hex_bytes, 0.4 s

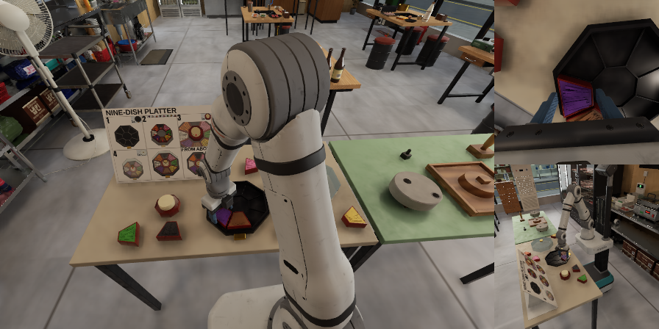R -87 638 406, 0 100 1, 64 0 77, 65. Base. Camera 1486, 0 71 71, 100 0 0

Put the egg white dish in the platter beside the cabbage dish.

6948DC5DB8047FD9CA533800800800
